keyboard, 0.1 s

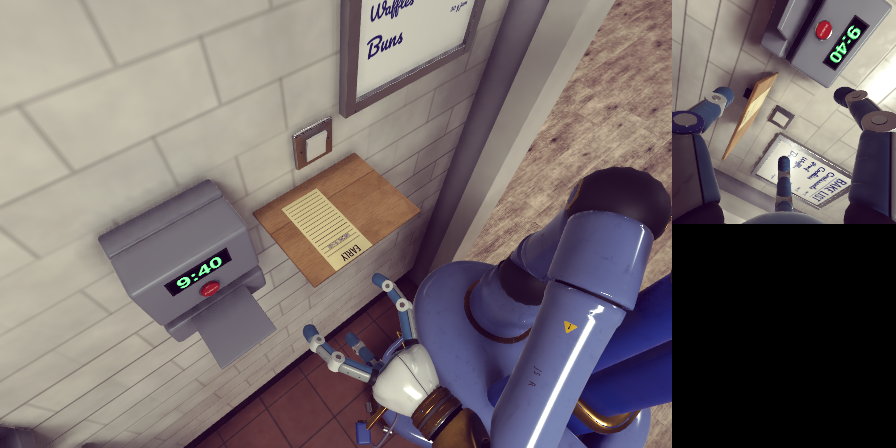R 23 534 198, -62 17 77, -10 -99 13, 122, tips 0 -69 147, 60 34 147, -60 35 147. Camera 600, 0 83 56, 100 -1 0

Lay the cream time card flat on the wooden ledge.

> r1 z15 thumb 0 -5 0 index 4 3 0 middle -5 3 0
